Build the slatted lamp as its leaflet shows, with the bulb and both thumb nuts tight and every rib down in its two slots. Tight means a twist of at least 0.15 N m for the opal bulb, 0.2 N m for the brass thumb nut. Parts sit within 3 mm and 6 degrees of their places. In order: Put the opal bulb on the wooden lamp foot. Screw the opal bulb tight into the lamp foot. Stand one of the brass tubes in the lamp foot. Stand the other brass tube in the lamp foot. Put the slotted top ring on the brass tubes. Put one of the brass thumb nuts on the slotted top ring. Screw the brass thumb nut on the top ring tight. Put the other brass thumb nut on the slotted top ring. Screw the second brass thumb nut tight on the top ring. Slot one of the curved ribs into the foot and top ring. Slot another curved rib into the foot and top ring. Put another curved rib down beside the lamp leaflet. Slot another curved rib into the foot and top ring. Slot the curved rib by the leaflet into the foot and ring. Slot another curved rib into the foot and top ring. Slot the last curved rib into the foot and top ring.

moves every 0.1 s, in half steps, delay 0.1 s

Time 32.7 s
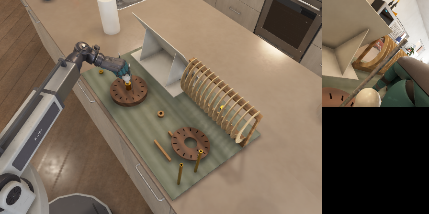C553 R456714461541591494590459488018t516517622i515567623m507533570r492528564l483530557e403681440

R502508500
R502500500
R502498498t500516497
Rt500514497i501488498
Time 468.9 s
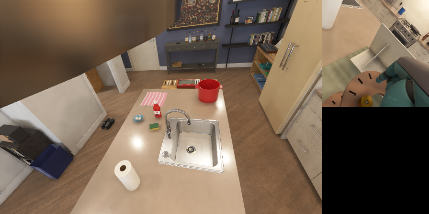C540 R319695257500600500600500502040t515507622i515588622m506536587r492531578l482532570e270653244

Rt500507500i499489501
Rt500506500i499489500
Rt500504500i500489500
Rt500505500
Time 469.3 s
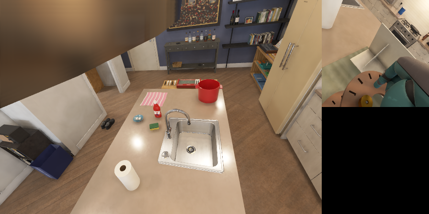C540 R319695257500600500600500502027t515515622i515577623m506536587r492531578l482532570e270653244

Rt500506500i500495500
Rt500508500
Rt500498500i500497500
Rt501511497i502486498m500499498r500499498l501500499
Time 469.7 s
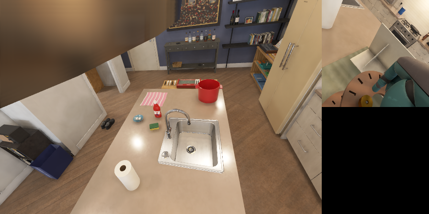C540 R319695257500600500600500502016t515522622i515570623m506536587r492531578l482532570e270653244

Rt500503500i500501500m500501500r499500500l500500501
R501500498t500504500i499503500l500500501
R501502498m500501501
R500504497i500503500
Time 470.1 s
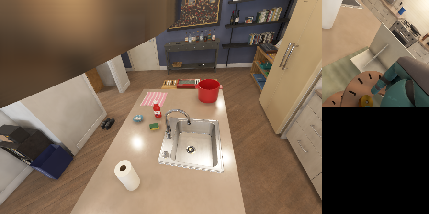C540 R319695257500600500600500502012t515525622i515568623m506537587r491531578l482532570e270653244

R500506497r501500499
hold
R501504498
R503506497
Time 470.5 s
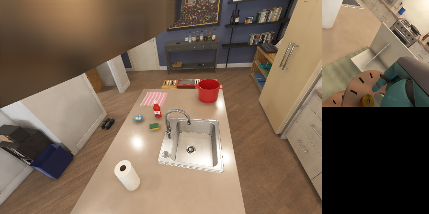C540 R319696257500600500600500502013t515525622i515570623m506537587r492532578l482532571e269654244

R503506497
R501504496
R500504497
hold
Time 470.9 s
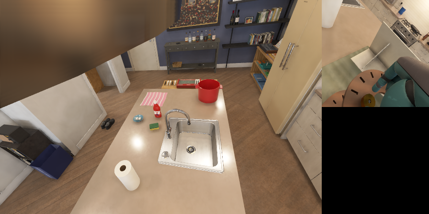C540 R319697257500600500600500502013t515525622i515570623m506537587r492532578l482532571e269655244

hold
hold
hold
R501500496
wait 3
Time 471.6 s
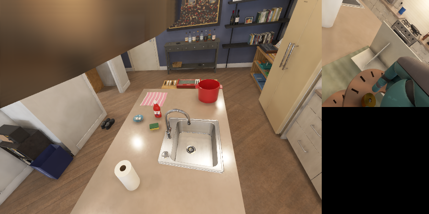C540 R319697257500600500600500502013t515525622i515570623m506537587r492532578l482532571e269655244

R503502497
R503504497
R501506496
R501508496
R501508496
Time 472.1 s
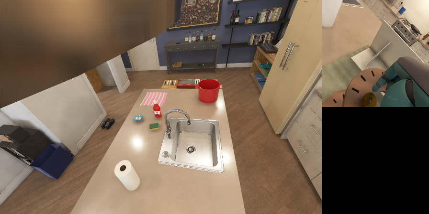C540 R319699257500600500600500502013t515525622i515570623m506537587r492532578l482532571e269656244

hold
R500502497
hold
hold
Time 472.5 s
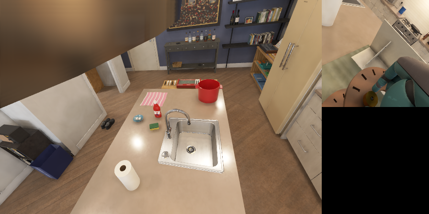C540 R319699257500600500600500502013t515525622i515570623m506537587r492532578l482532571e269657243

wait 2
Rt500504500i500499500
Rt500505500i500497500
Rt500505500
Rt500505500i500497500
Rt500499500i500496500
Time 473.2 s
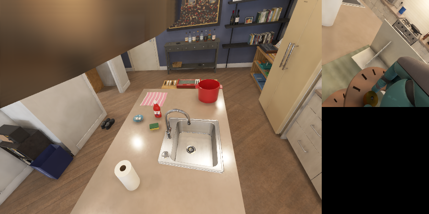C540 R318699257500600500600500502008t515529622i515567623m506537587r492532578l482532571e269657243

hold
Ri500495499
Rt501508498i501495499m500499499l501500500
Rt501515496i501489498m500498496r500499496l501499497
Rt502519494i503484496l502499496
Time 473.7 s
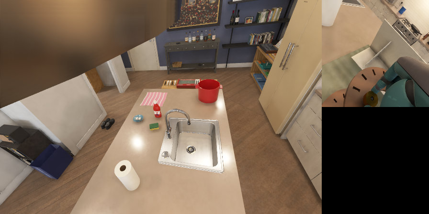C540 R319699257500600500600500502007t515529622i516564622m506536586r492532578l482532570e269657243

Rm500498496r500499496
Ri503483496m500498496r500499496l502499496
Rm501498496r500499496l501499496
Rt502518494m501499496r500499496l501499496
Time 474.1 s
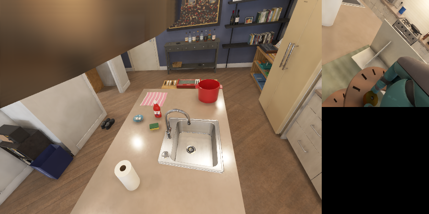C540 R319699257500600500600500502003t515530622i517563623m506533580r492530573l483530564e269657243

Rm500499496r500499496l501499496
Rm500499496r500499496l501500497
Rm500499496r500499496l501500497
Rm500499496r500499496
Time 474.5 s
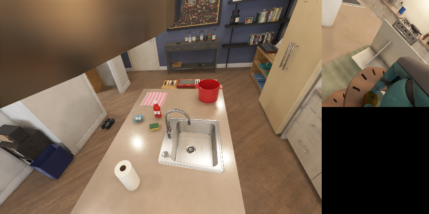C540 R319699257500600500600500502003t515530622i517563622m507532574r492529568l484530559e269657243

Rm500500496r500499496
Rr499500496l500501499
hold
Rt503518494m500500498l500501499
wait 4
Rt501509497i501491498m500500502r500500502l500500502
Rt500496500i500504501m500501504r500500503l500500503
Rt498495500i502504501m500501505r500501504l500500504
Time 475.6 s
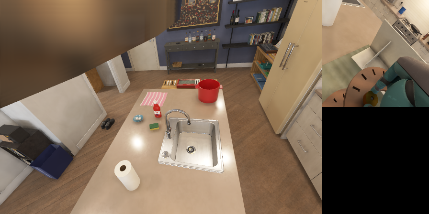C540 R319699257500600500600500502004t515529622i517564623m507532572r492529567l483531558e269657243

Rt493498500i506503501m500501504r500501504
Rt488502500i511498500m500501503r500501503l500500503
Rt486507500i513494499m500501503r500500503
Rt491508500i509493499l500501502
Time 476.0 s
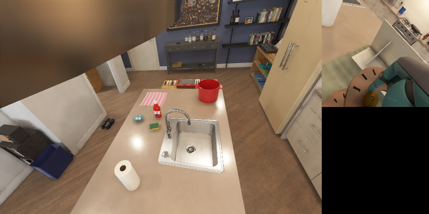C540 R319699257500600500600500502005t504528622i527564623m507534577r492530571l483531562e269657243

Rt500511499i501490498m500500502r500500502l500501502
Rt509514498i493486496m500500502
Rt514516496i491483494r500501502
Rt515511498i493487496
